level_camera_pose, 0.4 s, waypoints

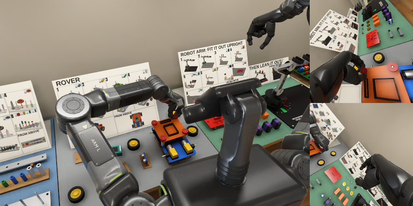R 387 348 768, 0 100 0, -67 0 74, 17, tips 15 24 124, 15 69 126, 6 44 74, -10 40 66, -21 40 59. L 92 655 698, 0 100 -1, -72 -1 -69, 17, tips 15 -30 124, 24 -63 125, 6 -62 126, -10 -43 56, -22 -42 51. Base. Camera 758, 0 64 77, 100 0 0
R597587442500600500433500574017t500500500i500500500m500500500r500500500l500500500 L523664425500600499428499431017t500500500i500500500m500500500r500500500l500500500 B500500500

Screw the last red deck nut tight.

R597587442500600500433500574018t500500501i500499500l500500501 L523664425500600500401500487003t499488496i499505498m500506497r499500501l500501501
